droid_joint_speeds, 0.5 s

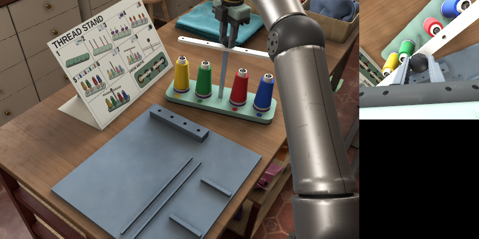R joints 49 51 10 42 -8 88 -112, 517 -484 241, 0 0 -100, -94 35 0, 31. Torso joints 480. Base. Camera 103 335 762, 42 -60 -68, -81 -59 1

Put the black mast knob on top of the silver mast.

[-0.12, 0.01, -0.33, -0.04, 0.26, 0.03, 1.87, 0.81, 0.000, 0.000, 0.000, 0.000]
